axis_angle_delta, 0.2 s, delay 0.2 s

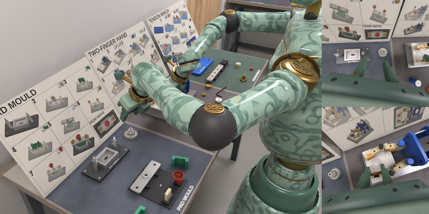R 531 105 892, 49 -7 -87, -13 -99 0, 29. L 529 357 960, 46 -13 -88, -27 -96 0, 44. Base. Camera 65 969 1539, 40 -71 -58, -87 -49 0

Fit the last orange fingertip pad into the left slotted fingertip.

right position: 0.1 0.3 -0.3; rotation: -0.10 0.42 0.90 0.1; gripper: 0.0
left position: 0.0 0.0 0.0
base: 0.0 0.0 0.0
